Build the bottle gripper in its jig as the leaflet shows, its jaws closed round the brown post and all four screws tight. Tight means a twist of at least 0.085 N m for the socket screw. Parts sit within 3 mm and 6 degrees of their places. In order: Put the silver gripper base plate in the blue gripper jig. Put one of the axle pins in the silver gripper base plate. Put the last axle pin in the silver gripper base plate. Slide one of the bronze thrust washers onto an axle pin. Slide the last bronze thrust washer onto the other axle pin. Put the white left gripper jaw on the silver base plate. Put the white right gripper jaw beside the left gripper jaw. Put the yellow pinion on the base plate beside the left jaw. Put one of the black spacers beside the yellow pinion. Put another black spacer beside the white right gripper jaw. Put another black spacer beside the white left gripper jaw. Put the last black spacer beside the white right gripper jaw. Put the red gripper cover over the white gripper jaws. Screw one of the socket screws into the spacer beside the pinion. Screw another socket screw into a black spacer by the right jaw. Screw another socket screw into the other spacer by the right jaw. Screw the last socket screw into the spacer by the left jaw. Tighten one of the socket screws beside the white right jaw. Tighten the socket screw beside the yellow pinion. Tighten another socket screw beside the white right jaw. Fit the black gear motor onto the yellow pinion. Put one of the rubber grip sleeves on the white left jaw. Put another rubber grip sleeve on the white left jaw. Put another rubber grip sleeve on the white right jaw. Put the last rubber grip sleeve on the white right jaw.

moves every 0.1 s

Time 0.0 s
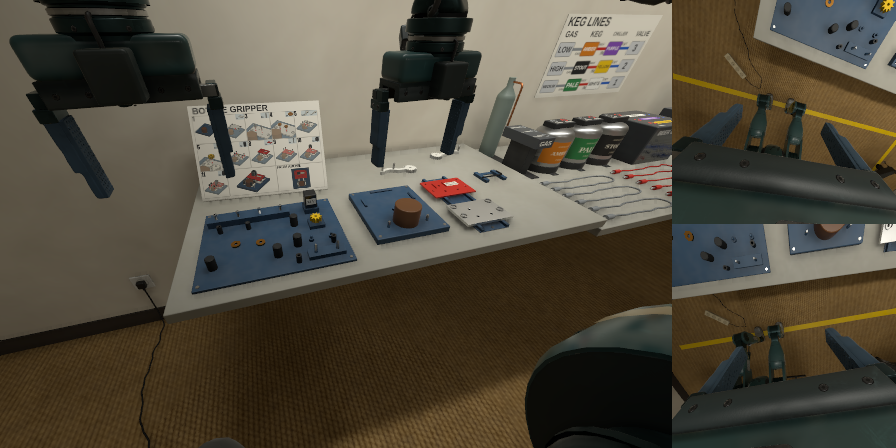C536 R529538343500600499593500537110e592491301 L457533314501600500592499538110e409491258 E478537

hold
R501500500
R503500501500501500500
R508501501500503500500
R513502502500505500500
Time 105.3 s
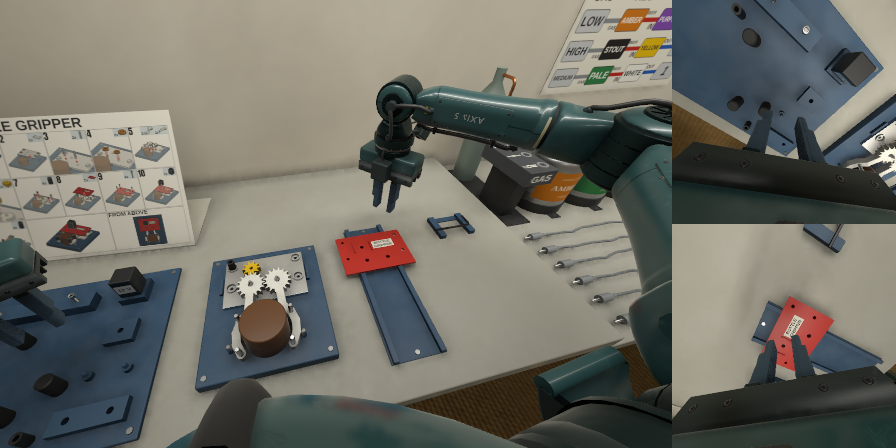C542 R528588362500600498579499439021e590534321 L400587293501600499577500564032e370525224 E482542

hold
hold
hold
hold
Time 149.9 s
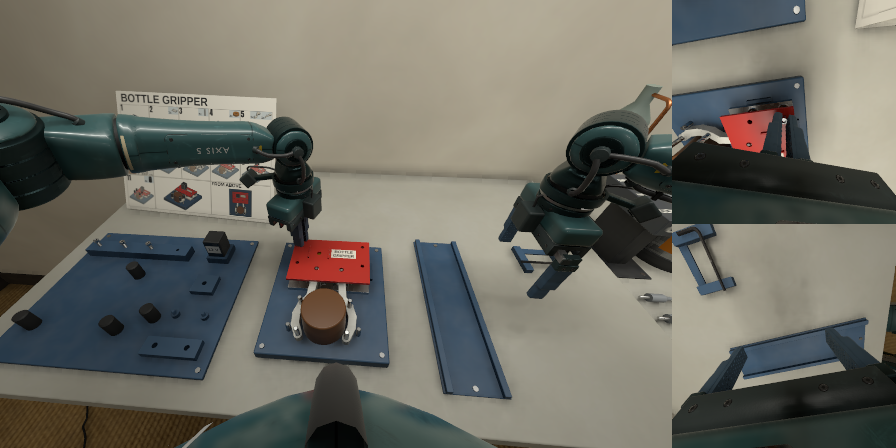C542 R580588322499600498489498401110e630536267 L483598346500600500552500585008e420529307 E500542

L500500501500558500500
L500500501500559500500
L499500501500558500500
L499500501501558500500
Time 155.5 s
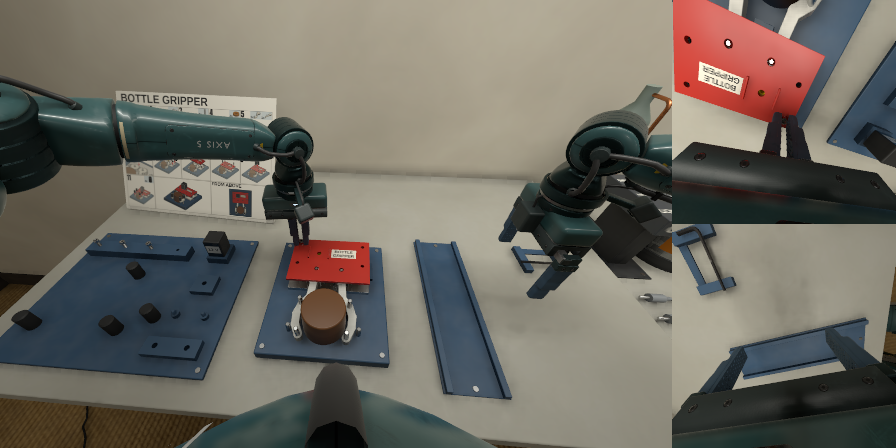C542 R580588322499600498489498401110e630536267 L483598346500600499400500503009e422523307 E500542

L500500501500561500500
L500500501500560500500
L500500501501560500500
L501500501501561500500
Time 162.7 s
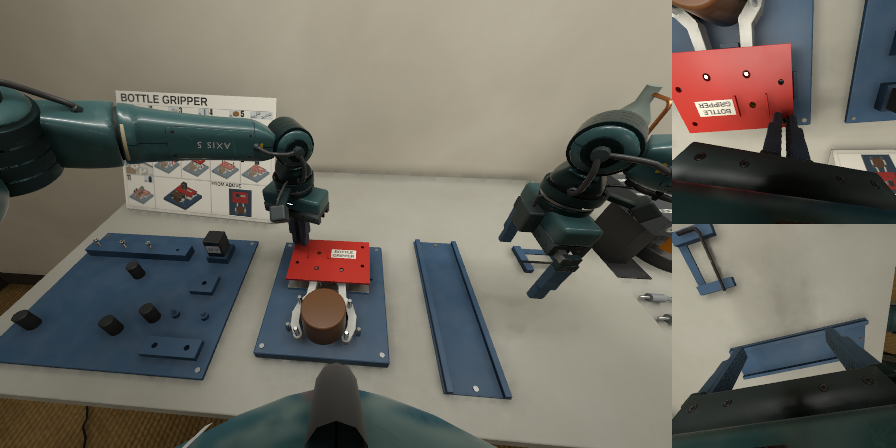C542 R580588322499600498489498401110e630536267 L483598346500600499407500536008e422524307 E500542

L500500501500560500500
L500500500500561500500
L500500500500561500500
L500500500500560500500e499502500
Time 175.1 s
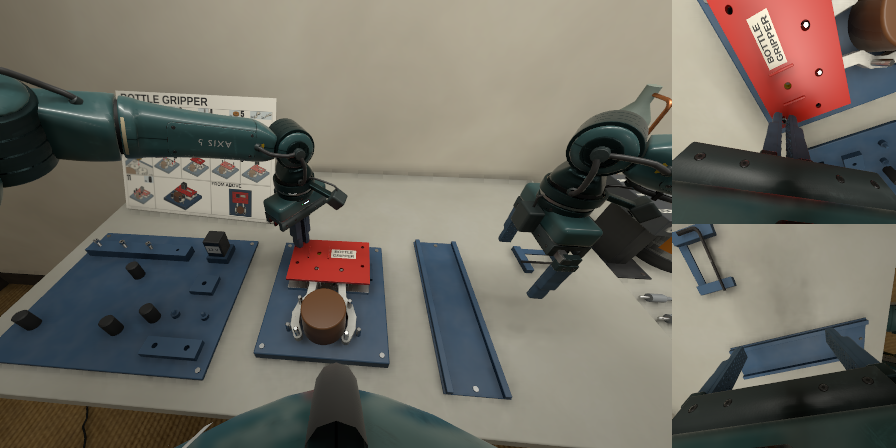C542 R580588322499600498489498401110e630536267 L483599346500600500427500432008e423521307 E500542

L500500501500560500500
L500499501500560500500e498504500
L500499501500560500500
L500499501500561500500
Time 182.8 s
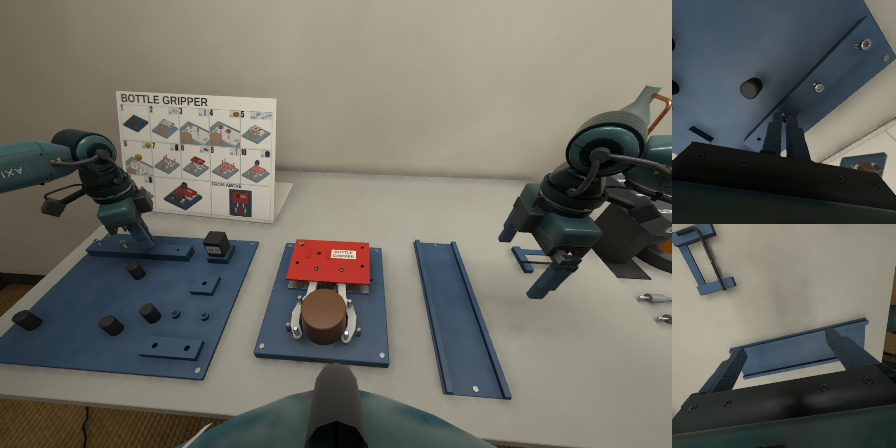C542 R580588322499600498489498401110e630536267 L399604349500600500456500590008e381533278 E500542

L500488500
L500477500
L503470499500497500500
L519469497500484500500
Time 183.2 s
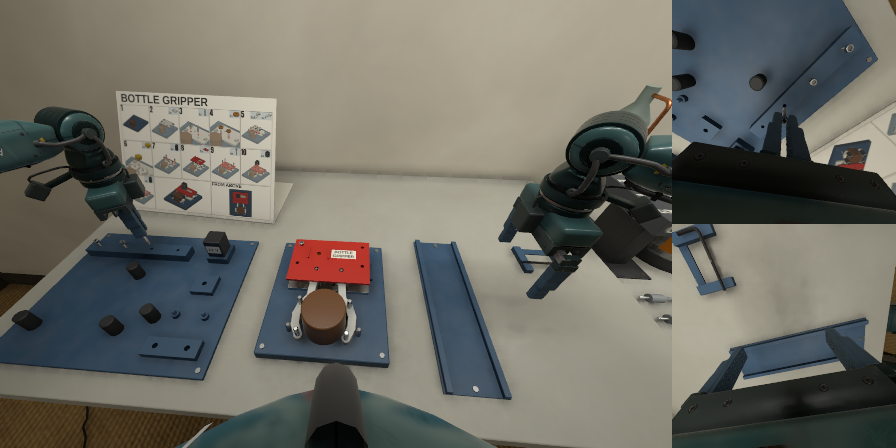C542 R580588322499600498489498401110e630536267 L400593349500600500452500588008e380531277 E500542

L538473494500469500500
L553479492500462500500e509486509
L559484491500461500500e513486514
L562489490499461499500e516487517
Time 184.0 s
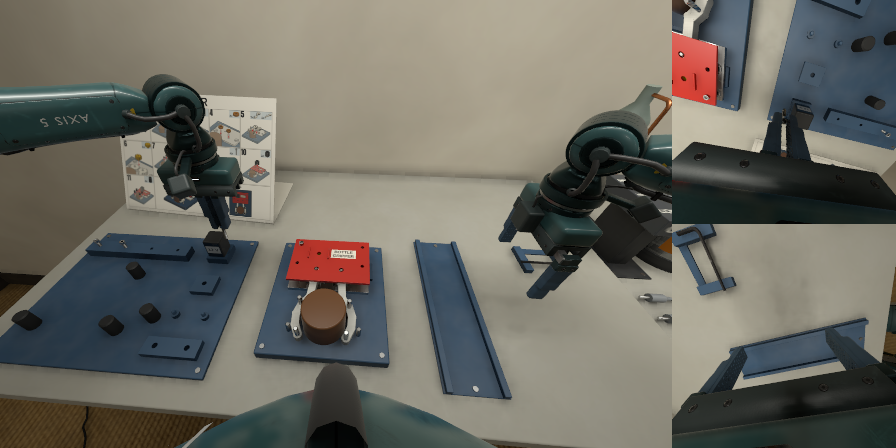C542 R580588322499600498489498401110e630536267 L451583341500600500400500494008e394521290 E500542

L566498490500460500500e538486525
L566498490500461499500e542485523
L565498490500460499500
L565499490500460500500
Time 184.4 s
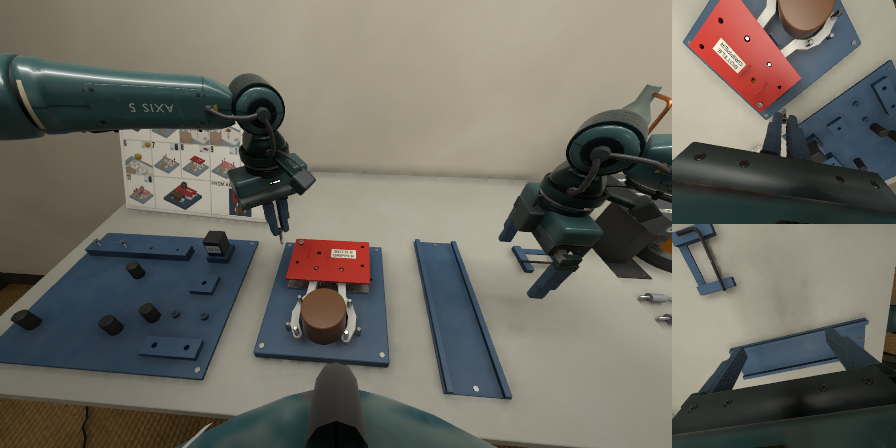C542 R580588322499600498489498401110e630536267 L479582337500600500420500441008e412515300 E500542

L565499490500461500500
L565500489500461499500
L560502490500462499500
L550508492500466499500
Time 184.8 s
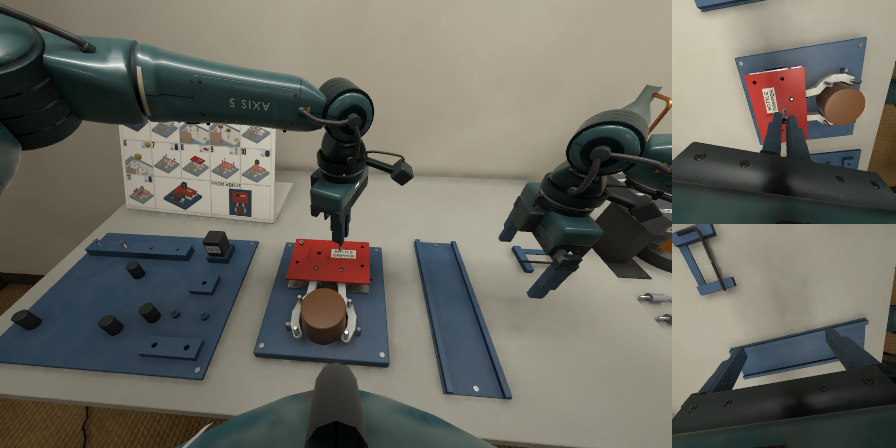C542 R580588322499600498489498401110e630536267 L506582333500600499464499407008e435512307 E500542

L537513494500473500500
L521515497500484500500
L509514499500493499500
L501509500500497499500
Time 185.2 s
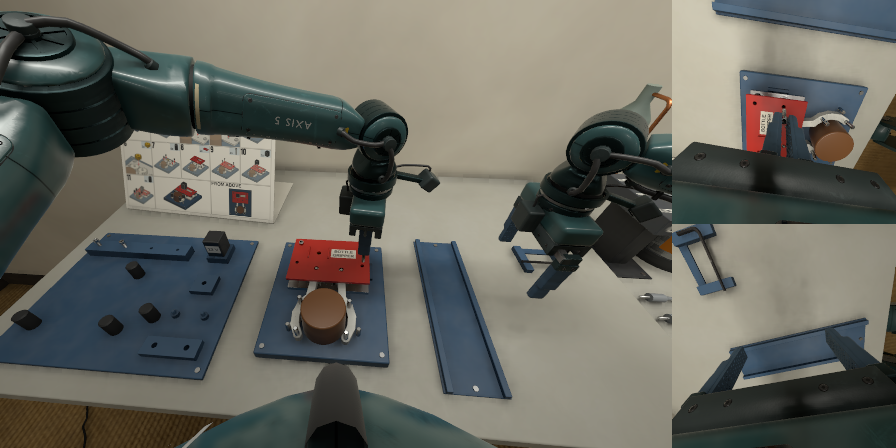C542 R580588322499600498489498401110e630536267 L514588332500600499484499401008e445514308 E500542

L499504500500499500500
L500502500
hold
hold
hold
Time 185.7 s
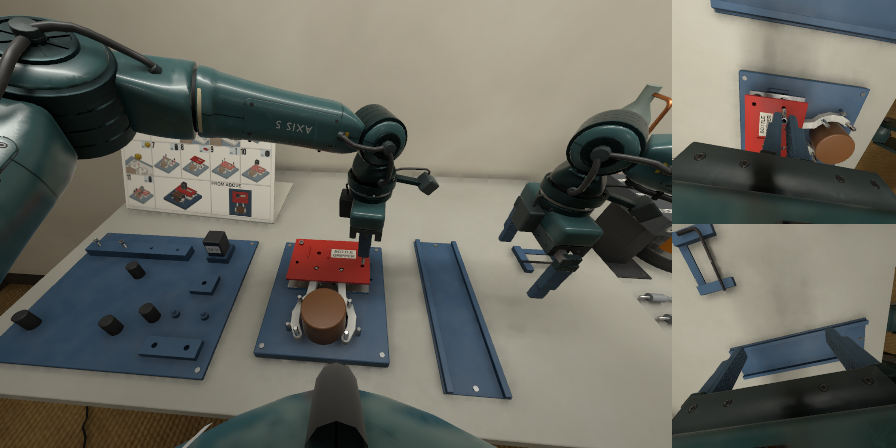C542 R580588322499600498489498401110e630536267 L514589332500600499485499401008e446515308 E500542

L499502500
L499505500
L500508500
L500508500
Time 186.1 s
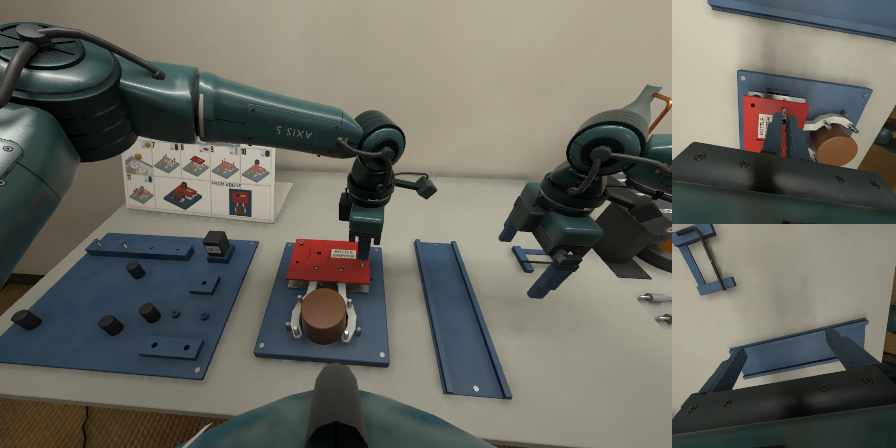C542 R580588322499600498489498401110e630536267 L514592332500600499485499401008e446516308 E500542

L500507500
L500505500
hold
hold
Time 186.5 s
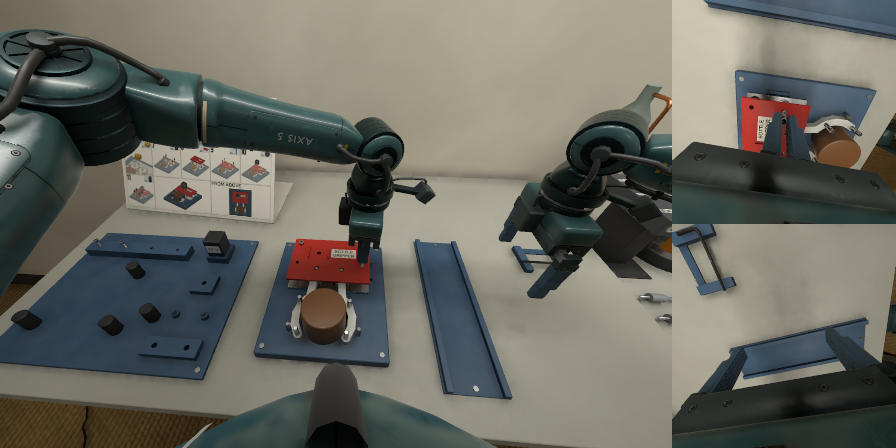C542 R580588322499600498489498401110e630536267 L514593332500600499485499401008e446517309 E500542

hold
L500503500
L500506500
L500510500
L500511500
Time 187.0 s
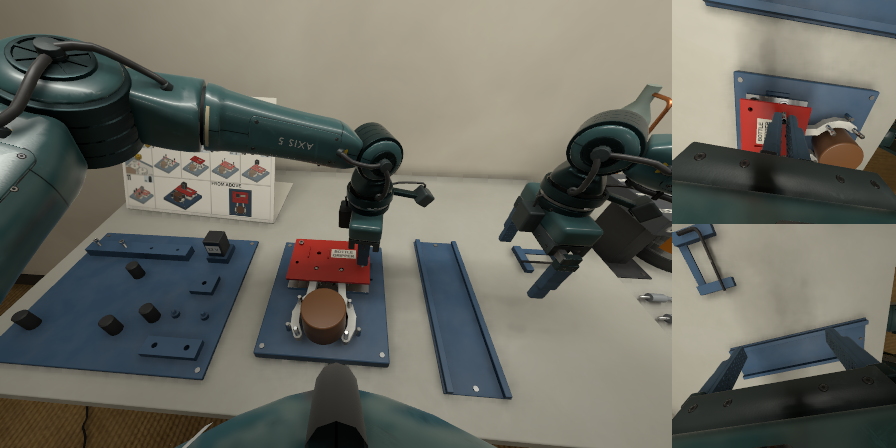C542 R580588322499600498489498401110e630536267 L514596332500600499484499401008e446518309 E500542

L500509500
L500505501501504500500
L500502500501524500500
L500500500500546500500
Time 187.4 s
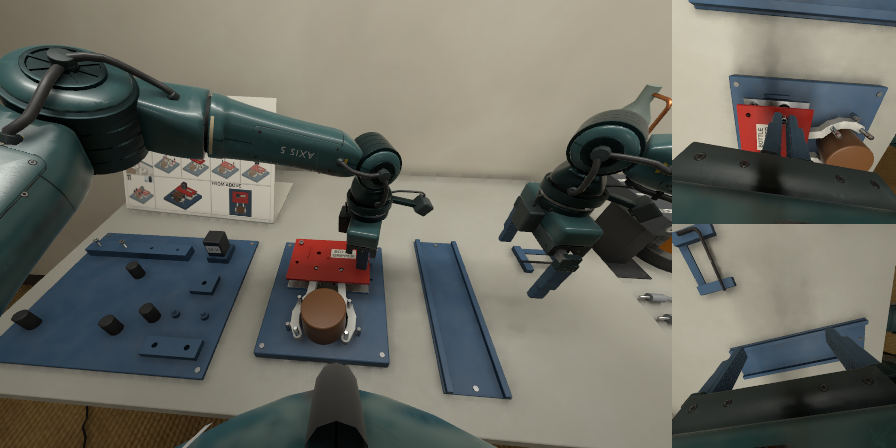C542 R580588322499600498489498401110e630536267 L514598332500600500470500405008e446520310 E500542

L500501500500556500500
L500501500500558500500
L500501500500558500500
L500501500500559500500
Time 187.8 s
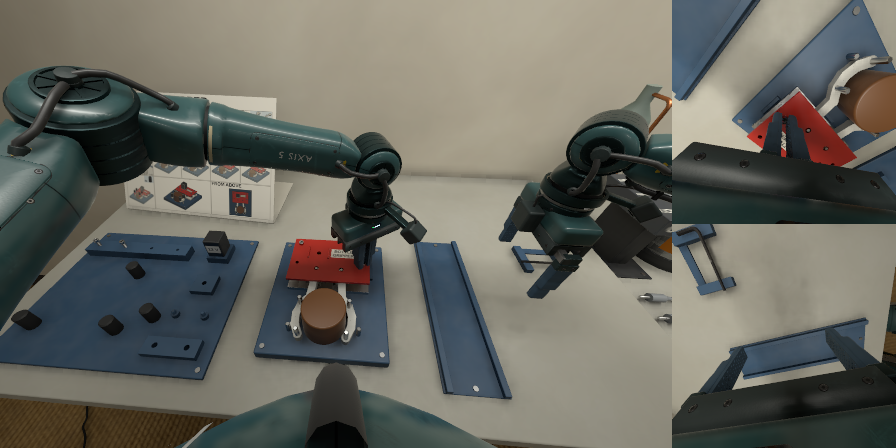C542 R580588322499600498489498401110e630536267 L514598332500600500414500449008e445523310 E500542

L500501500500559500500e498505501
L500501500500559500500
L500501500500558500500
L500501501500559500500
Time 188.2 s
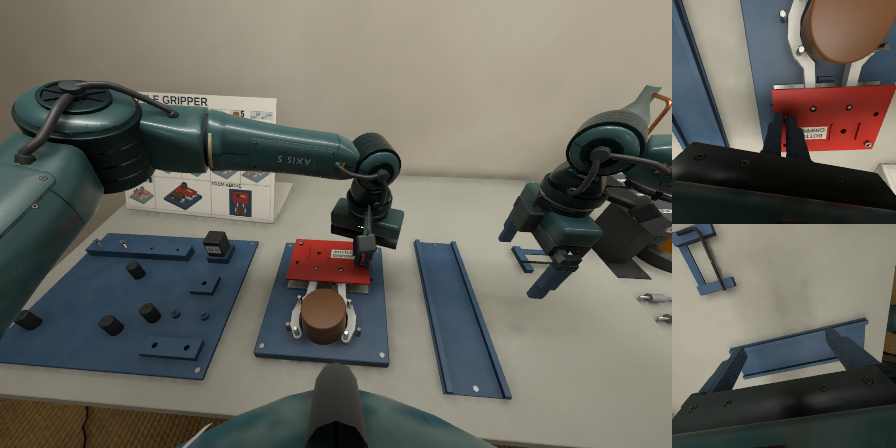C542 R580588322499600498489498401110e630536267 L514598332500600500410500543008e444526311 E500542

L500500501500559500500
L500500501500558500500
L499500501500558500500
L499500501500558500500
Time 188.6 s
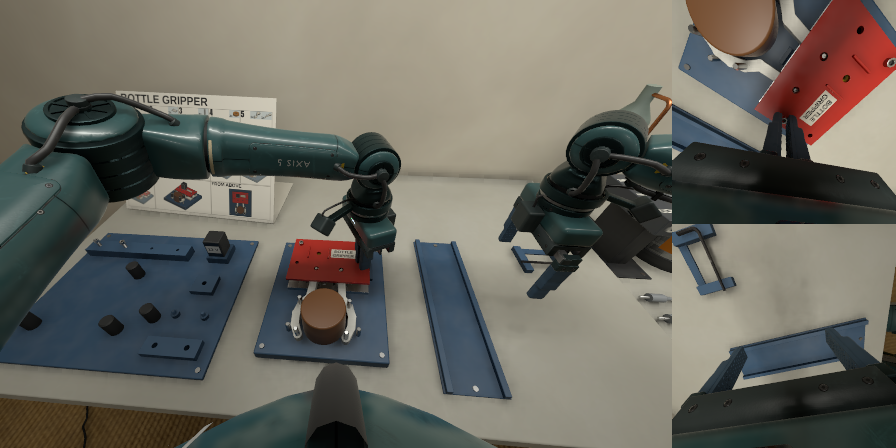C542 R580588322499600498489498401110e630536267 L514598332500600500475501597008e443529311 E500542

L499500500500558500500
L499500500501559500500
L500500501501558500500
L500500501500558501500e501501500
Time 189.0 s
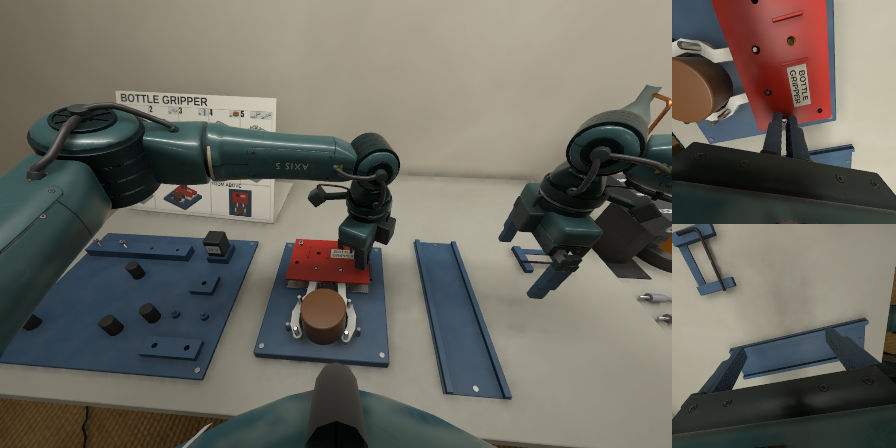C542 R580588322499600498489498401110e630536267 L514598332501600500558500582008e442531312 E500542

L500500501500559501500
L500500501501559500500
L500500501501559500500
L500500501500559500500
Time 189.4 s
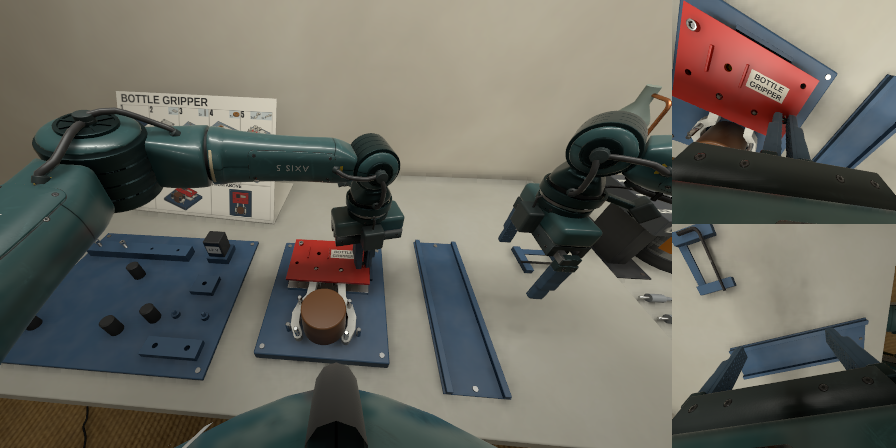C542 R580588322499600498489498401110e630536267 L514599332500600500600500509008e442533312 E500542

L500500501500559500500
L500500501501559500500
L500500501501558500500
L500500501500555500500
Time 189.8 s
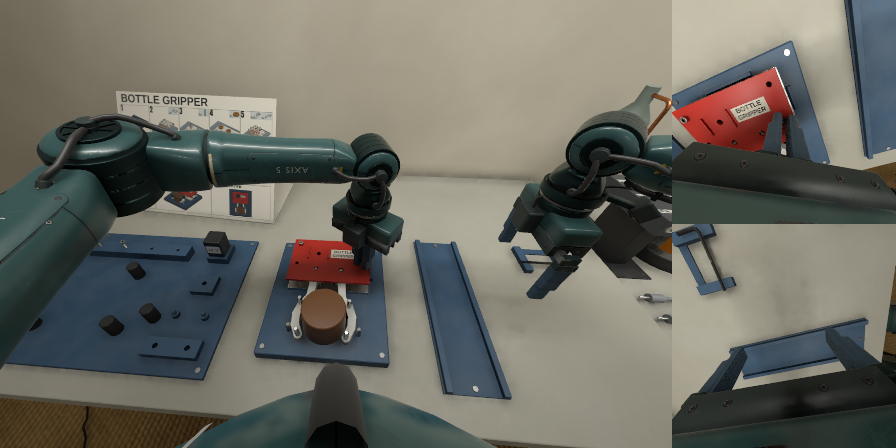C542 R580588322499600498489498401110e630536267 L514599332500600500571499429008e442534312 E500542

L500500501500535500500
hold
L500500501501502500500
hold
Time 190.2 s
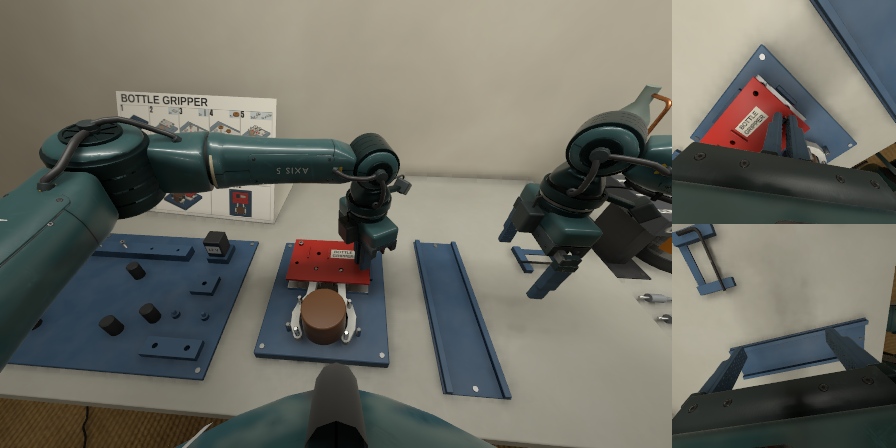C542 R580588322499600498489498401110e630536267 L514599332500600499546499411008e442535312 E500542

L500500501500500500510
L500500501500499500507
hold
hold
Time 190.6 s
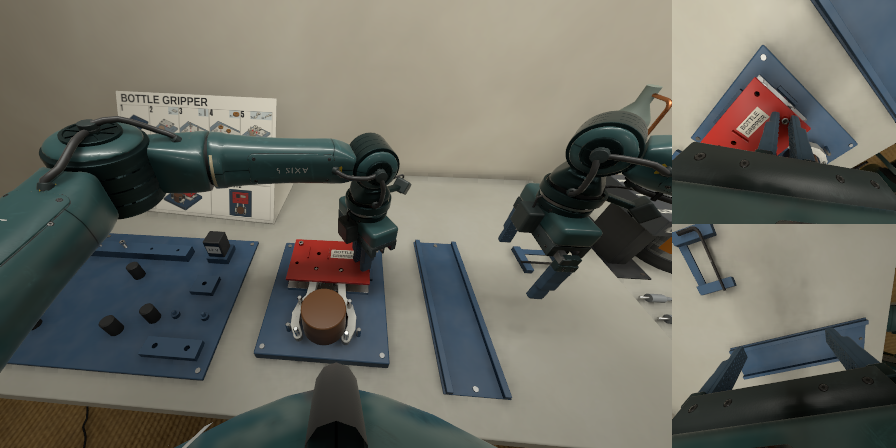C542 R580588322499600498489498401110e630536267 L514599332500600499546499411015e442535312 E500542

L501500499500496500500
L501500499500475500500
L500500500500453500500e502495500
L500500500500442500500
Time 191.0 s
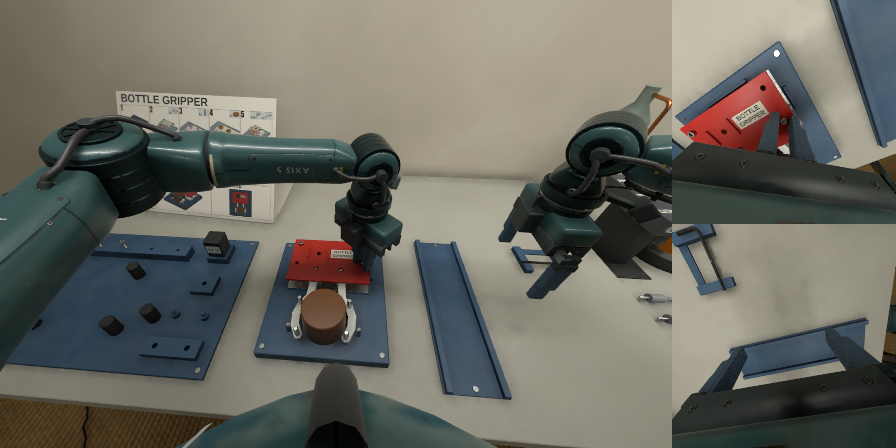C542 R580588322499600498489498401110e630536267 L514599332500600500574500433015e442534312 E500542

L500499500500439500500
L500499499500440500500
L500500500500440500500
L500500500500440500500
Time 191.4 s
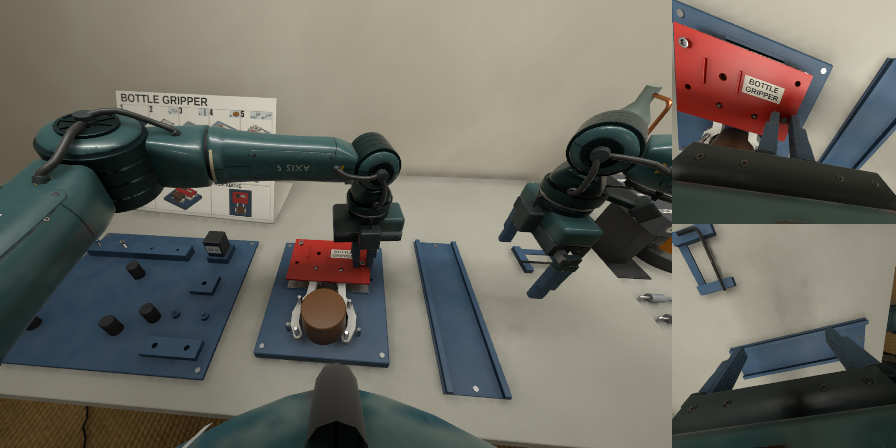C542 R580588322499600498489498401110e630536267 L514598332500600500599500516015e442533312 E500542

L500500500500440500500e500493499
L500500500500439499500
L500500500500440499500
L500500500500439500500
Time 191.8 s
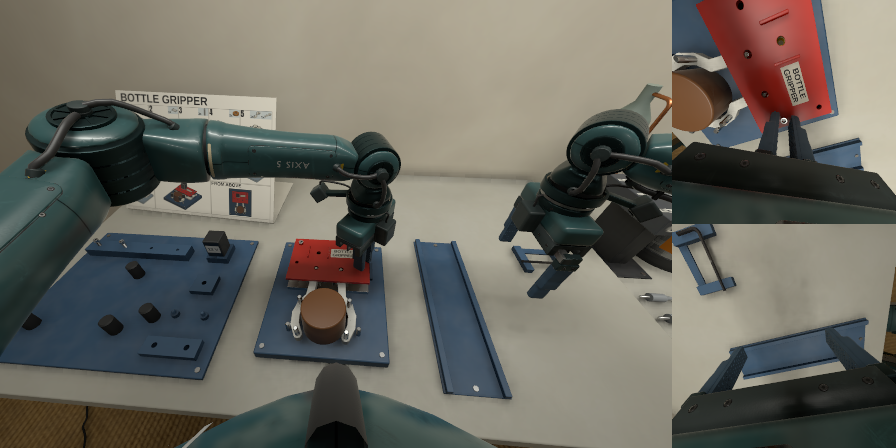C542 R580588322499600498489498401110e630536267 L514598332500600500550500587015e443530311 E500542

L500500500500439500500
L501500500500440500500
L500500500500440500500
L500500500500440500500e501492499
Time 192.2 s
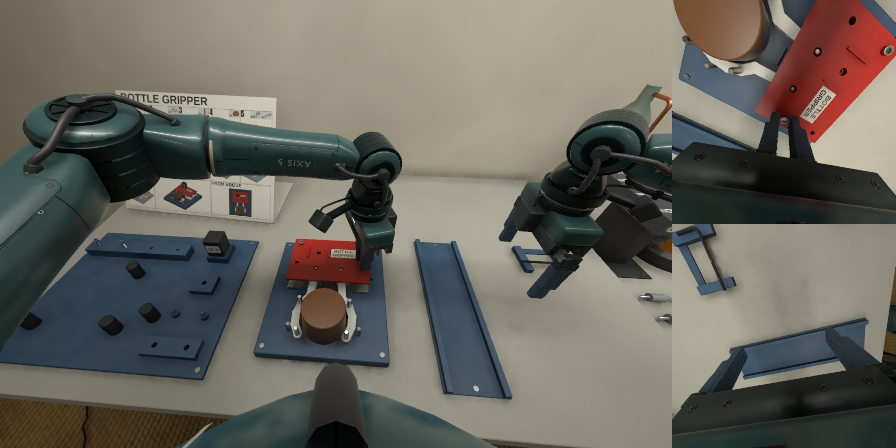C542 R580588322499600498489498401110e630536267 L514598332500600500463500593015e443529311 E500542

L500500500500439500500
L500499500500439500500
L500500499500440500500
L500500499500440500500
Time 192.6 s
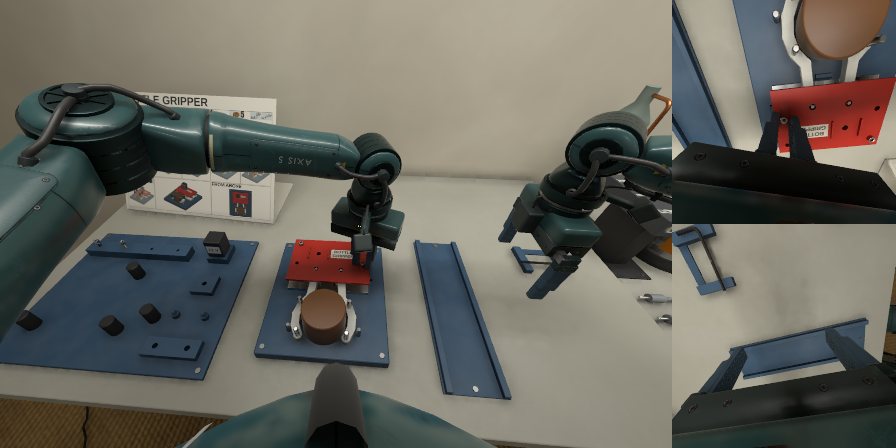C542 R580588322499600498489498401110e630536267 L514599332500600500404500529015e444526311 E500542

L500500500500440500500
L500500500500439500500e503490498
L500500500500439500500
L500500500500439500500
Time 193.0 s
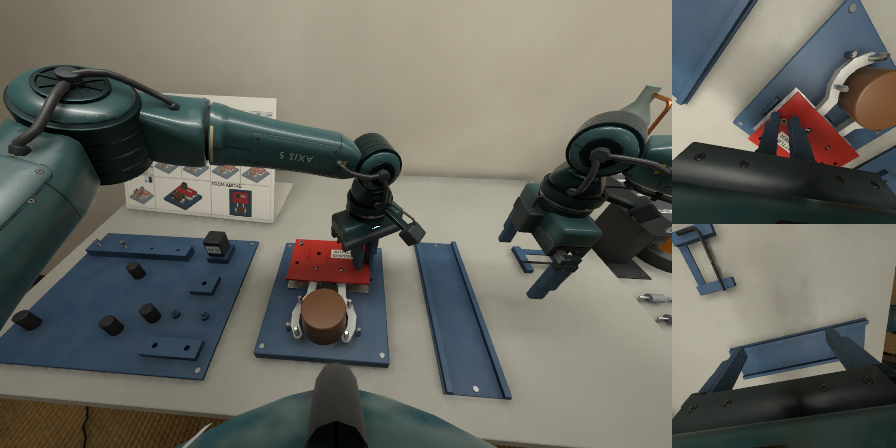C542 R580588322499600498489498401110e630536267 L514598332500600500418500443015e445522310 E500542

L500500500500440500500
L500500500500440500500
L500500500500444500485
L500500500500464500500
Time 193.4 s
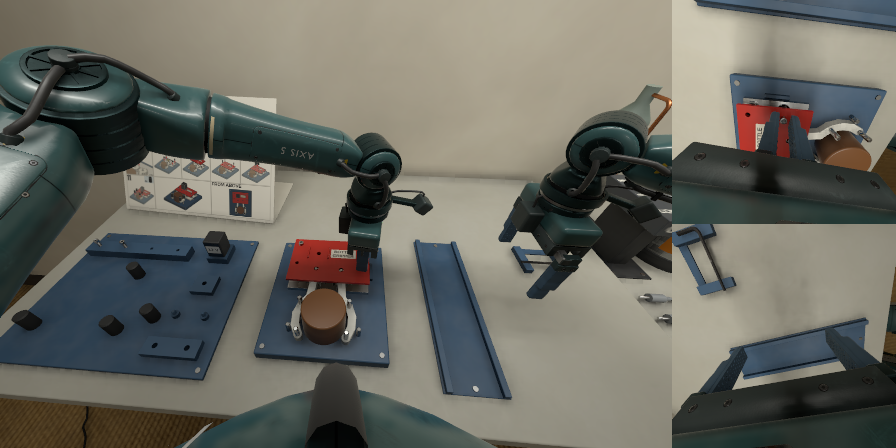C542 R580588322499600498489498401110e630536267 L514598332500600500491500400014e446519309 E500542

L500500500500487500500
hold
L500500500500504500500
L500500500500525500500
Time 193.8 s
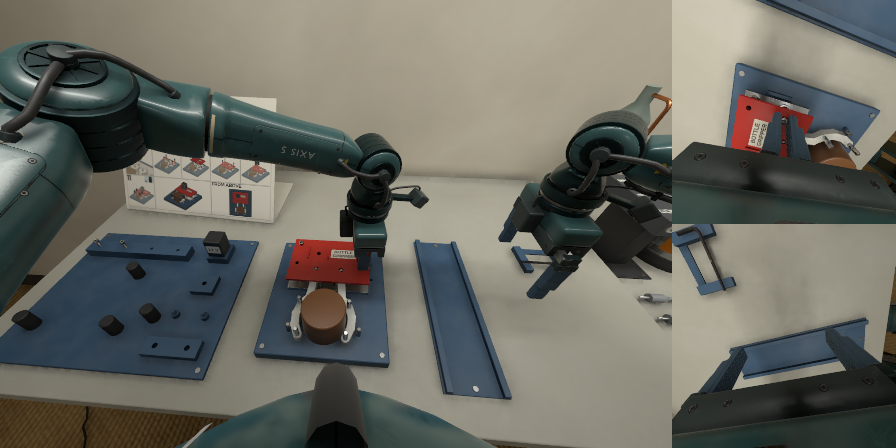C542 R580588322499600498489498401110e630536267 L514598332500600500500500400009e447519309 E500542

L500500500500547500500
L500500500500558500500
L500500500500560500500
L500500500500561500500
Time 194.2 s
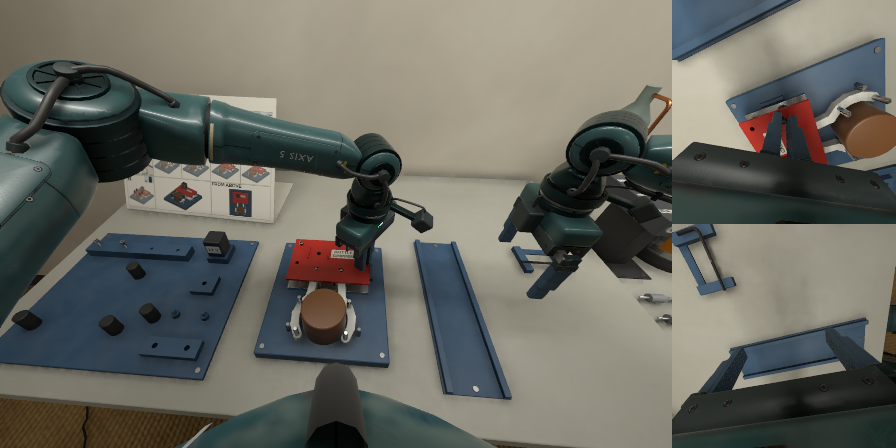C542 R580588322499600498489498401110e630536267 L514599332500600500430500429009e445522310 E500542

L500500500500560500500
L500500501500560500500
L500500501500561500500
L500500500500561500500
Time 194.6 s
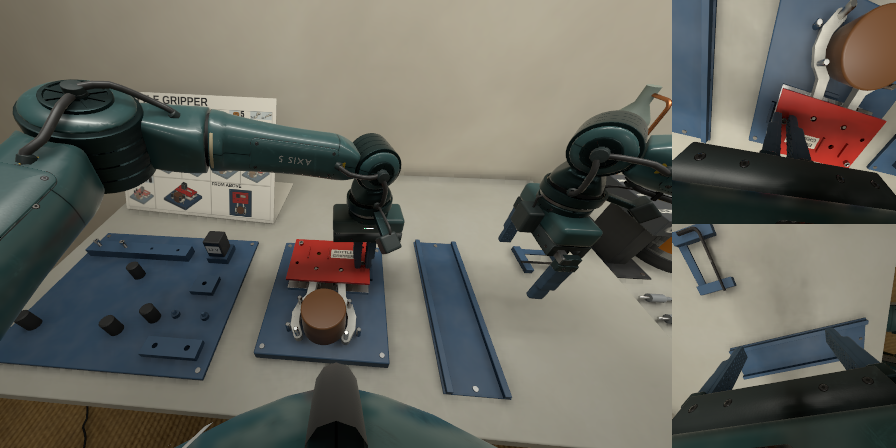C542 R580588322499600498489498401110e630536267 L514599332500600500401500510009e444526311 E500542

L500499500500561500500e498502500
L501499500500560500500
L501499500500560500500
L500499500500560500500
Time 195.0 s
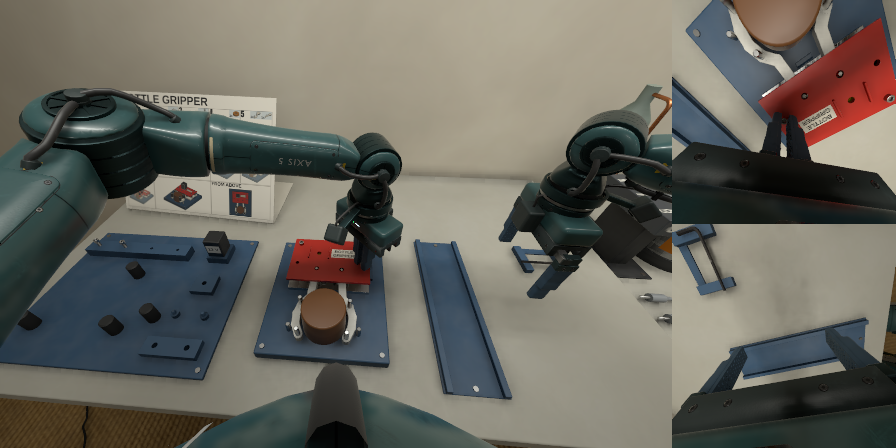C542 R580588322499600498489498401110e630536267 L514598332500600500437500578009e444528311 E500542

L500499500500561500500
L500500500500560500500
L500499500500560500500
L500499500500560500500
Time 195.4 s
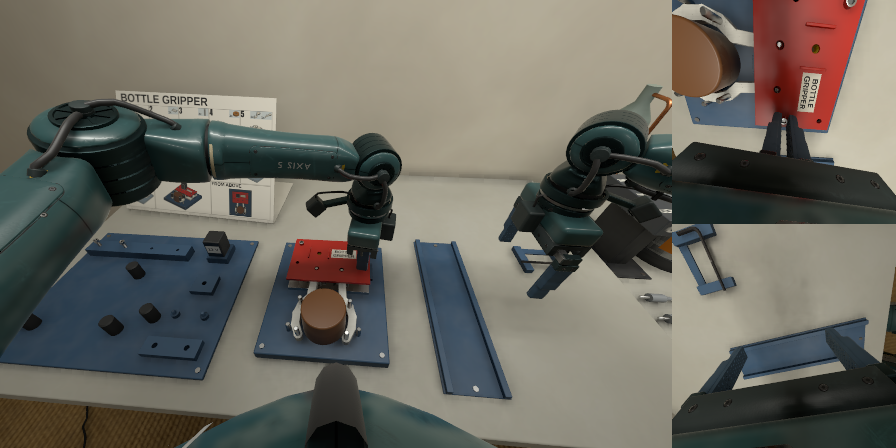C542 R580588322499600498489498401110e630536267 L514599332500600500521500598009e443530311 E500542

L500499500500561500500
L500499500500561500500
L500499500500560500500
L500499500500561500500
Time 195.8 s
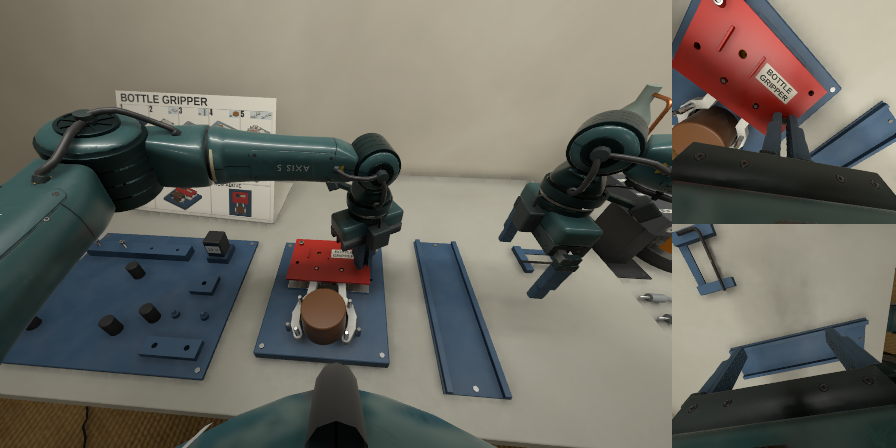C542 R580588322499600498489498401110e630536267 L514599332500600500594500534009e442533312 E500542

L500499500500561500500
L500499500500561500500e501498500
L500499500500560500500
L500499500500560500500
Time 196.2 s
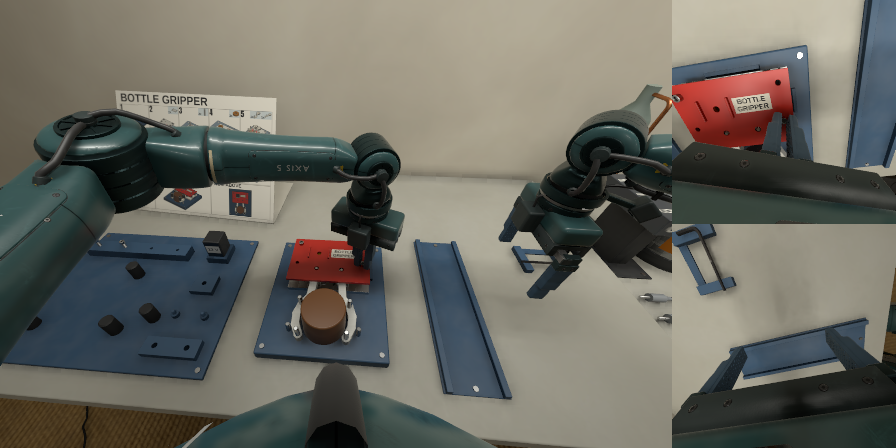C542 R580588322499600498489498401110e630536267 L514599332500600499585499447009e442533312 E500542

L499499500500556501500
L499499500501535500500
L500499500500513500500
hold
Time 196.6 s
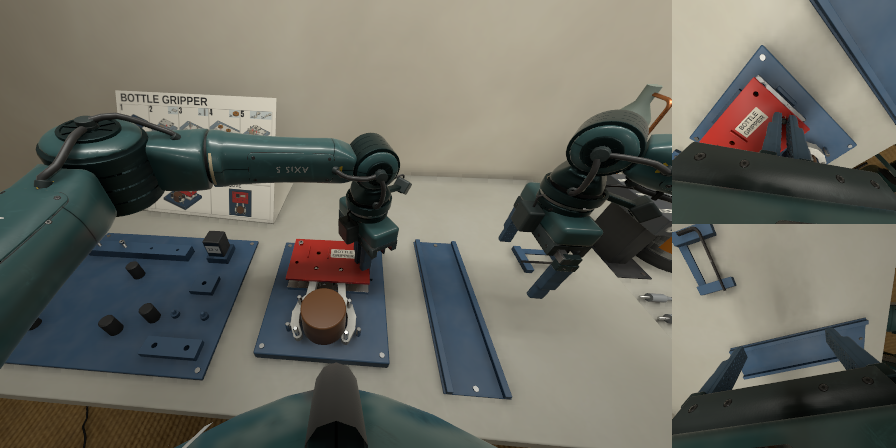C542 R580588322499600498489498401110e630536267 L514599332500600499546499411009e442534312 E500542

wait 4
L500498500
hold
hold
hold
L500499500501500500510
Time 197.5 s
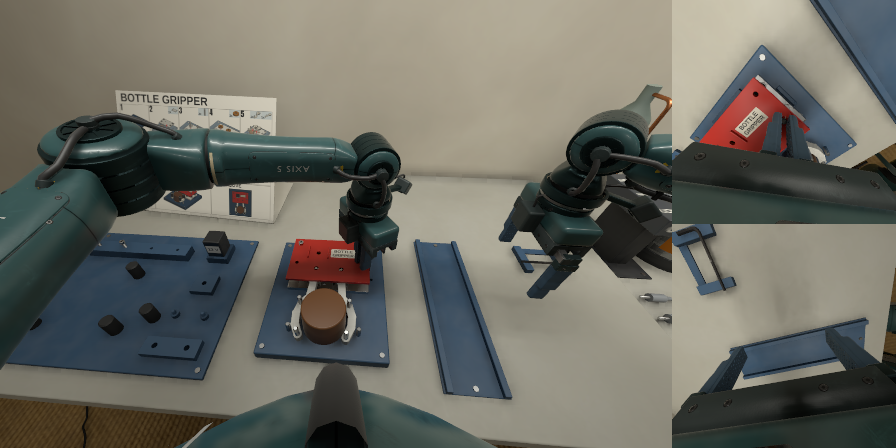C542 R580588322499600498489498401110e630536267 L514598332500600499546499411009e442534312 E500542

L500499500501500500506
hold
hold
L500500500499487500500
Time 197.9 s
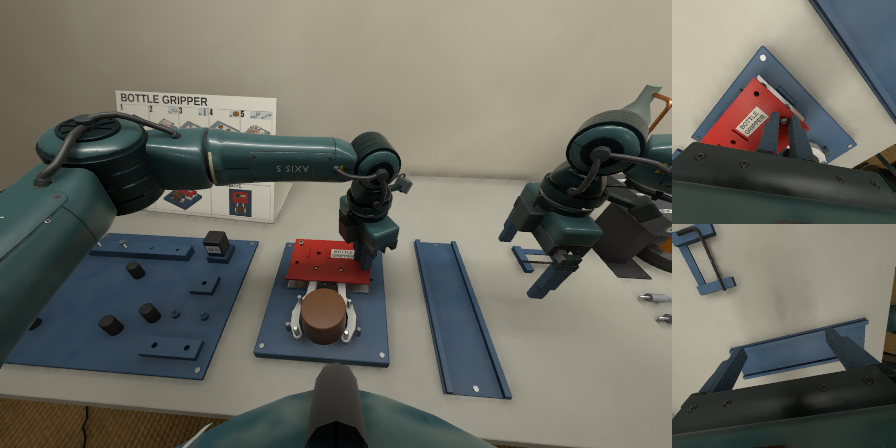C542 R580588322499600498489498401110e630536267 L514598332500600500548500412015e442534312 E500542

L500500500499463500500
L500500499500446500500
L500500500500441500500
L500500500500440500500
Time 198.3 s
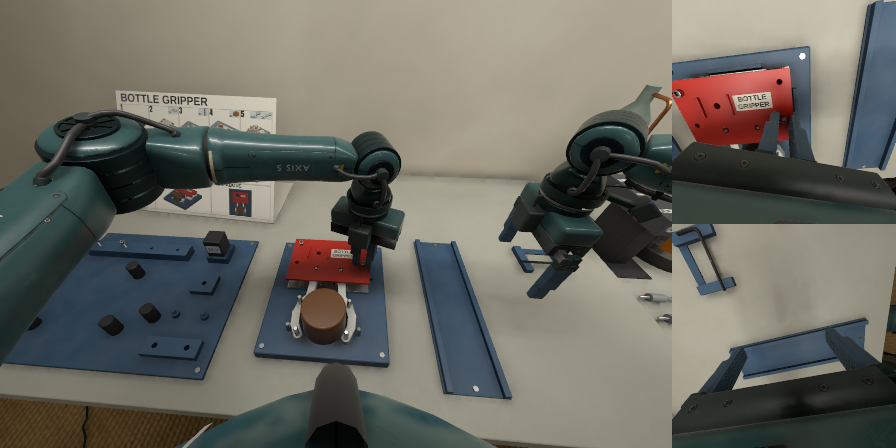C542 R580588322499600498489498401110e630536267 L514598332500600500596500471015e442533312 E500542

L500500500500439500500
L500500500500439500500e502495500
L500500500500439500500
L500500500500440499500
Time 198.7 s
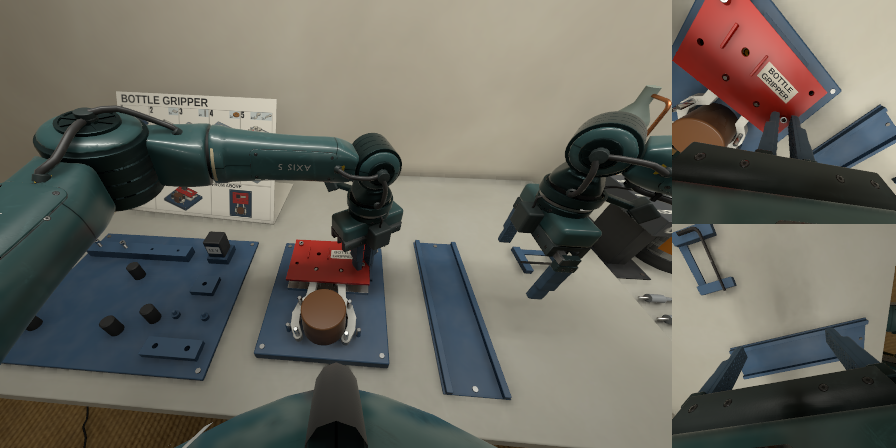C542 R580588322499600498489498401110e630536267 L514599332500600500582500557015e443532312 E500542

L500500500500440499500
L500500500500439500500
L500500500500440500500e502492499
L500500500500440500500
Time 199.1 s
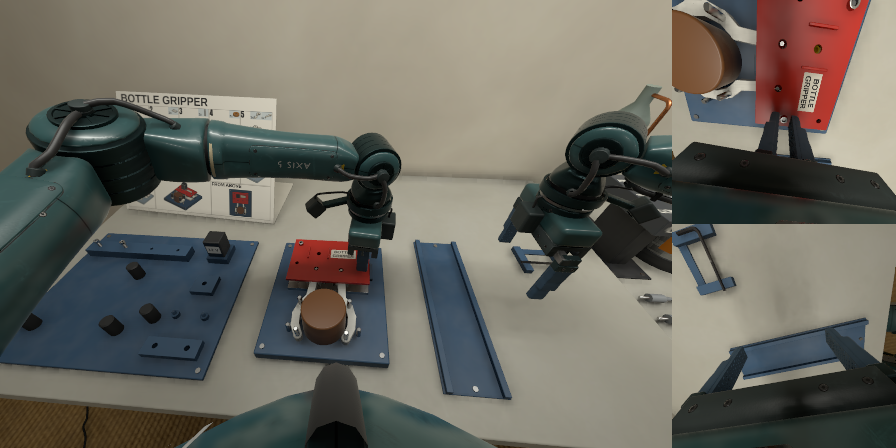C542 R580588322499600498489498401110e630536267 L514598332500600500507500600015e443530311 E500542

L500500500500440500500
L500500500500440500500
L500500500500439500500
L500500500500439500500
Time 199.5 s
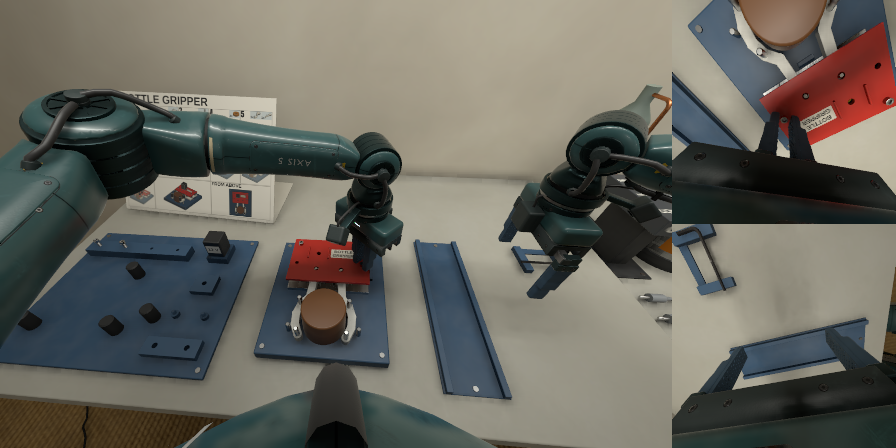C542 R580588322499600498489498401110e630536267 L514598332500600500426500567015e444528311 E500542

L500500500500440500500
L500500500500440500500e503492499
L500500499500439500500
L501500500500440500500
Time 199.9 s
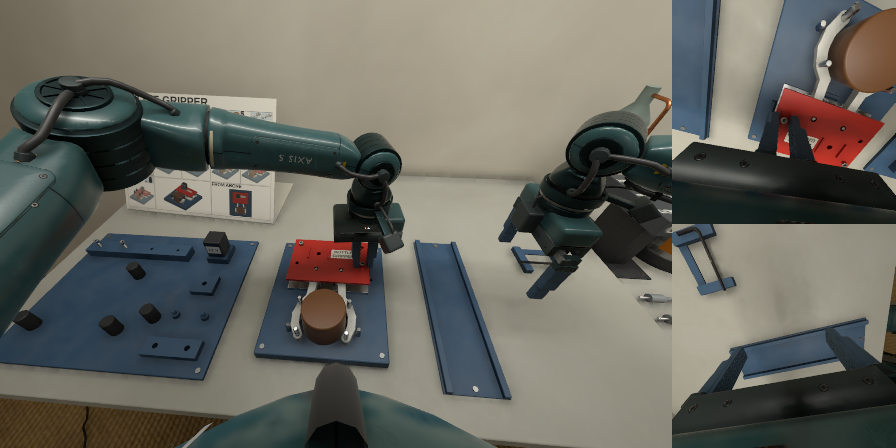C542 R580588322499600498489498401110e630536267 L514598332500600500401500484015e444525311 E500542

L500500500500440500500
L500500500500439500500
L500500499500440500500
L500500500500439500500e504489497
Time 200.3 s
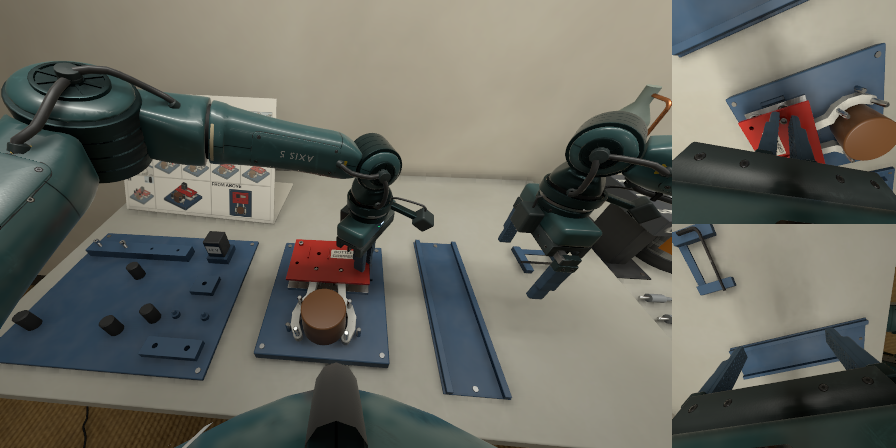C542 R580588322499600498489498401110e630536267 L514598332500600500451500413015e445522310 E500542

L500500500500440500500
L500500500500454500485
L500500500500477500500
hold
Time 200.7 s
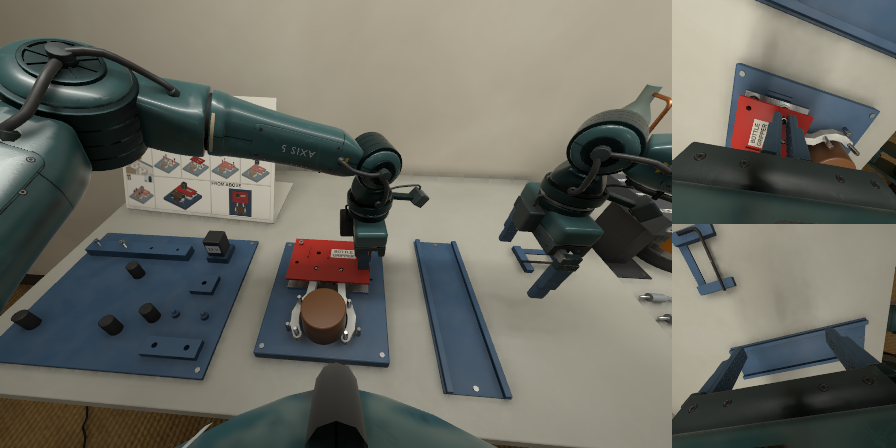C542 R580588322499600498489498401110e630536267 L514598332500600500503500400008e447518309 E500542

hold
L500500500500514500500
L500500500500538500500
L500500500500555500500
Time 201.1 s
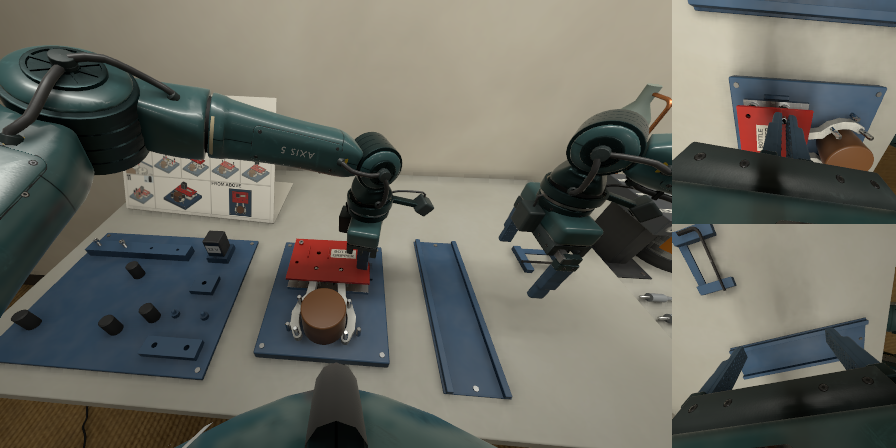C542 R580588322499600498489498401110e630536267 L514598332500600500467500406008e446519310 E500542

L500500500500560500500
L500500500500560500500
L500500501500560500500
L500500501500560500500
